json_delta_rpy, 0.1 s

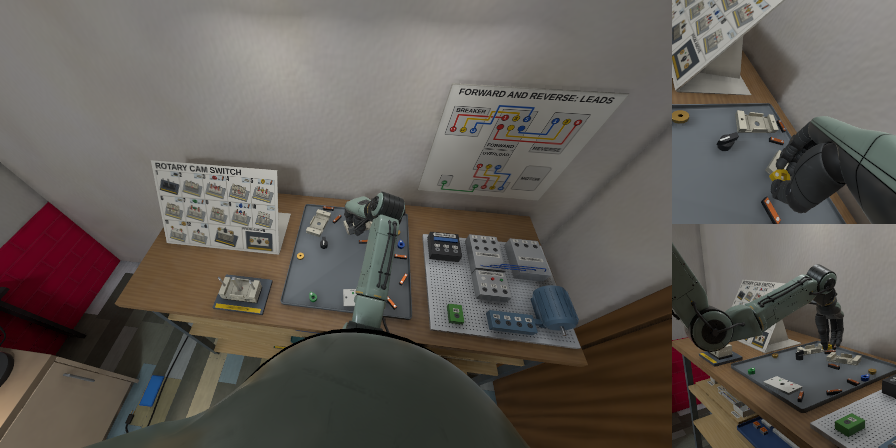R 678 67 67, 1 -1 -100, 80 60 0, 17, tips 20 40 148, 27 75 149, 5 77 150, -16 72 146. Base. Camera 103 15 833, 60 13 -79, 21 -98 0

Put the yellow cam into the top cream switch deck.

{"arm": {"position": {"x": -14.7, "y": 15.7, "z": 5.0}, "rotation": {"roll": 0.0, "pitch": 0.0, "yaw": 2.2}, "grip": 0.02, "thumb": {"thumb_x": 0.1, "thumb_y": 1.0, "thumb_z": 0.0}, "index": {"index_x": -0.3, "index_y": -1.7, "index_z": -0.7}, "middle": {"middle_x": 0.0, "middle_y": -1.1, "middle_z": -0.1}}}
